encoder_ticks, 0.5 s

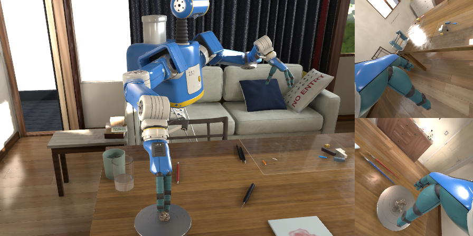R joints 29 89 -23 41 77 -58 17, 456 -844 139, 0 0 -100, 58 -81 0, 96, tips 15 -11 124, 19 103 125, 4 100 126. L joints 43 64 -21 130 58 -98 56, 507 216 183, 0 0 -100, -100 0 0, 96, tips 15 12 123, 21 -106 124, 4 -106 125. Torso joints 474. Base. Camera 815 -1412 611, -45 81 -37, 87 49 0
2379,3061,1789,2512,2926,1386,2236,96,15,-11,124,19,103,125,4,100,126,2535,2778,1814,3529,2709,935,2686,96,15,12,123,21,-106,124,4,-106,125,474,0,0,2048

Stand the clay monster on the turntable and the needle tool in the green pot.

2338,3077,1802,2568,2944,1395,2252,74,15,4,124,21,91,126,4,92,125,2534,2778,1815,3529,2709,935,2686,96,15,12,123,21,-106,124,4,-106,125,474,0,0,2048
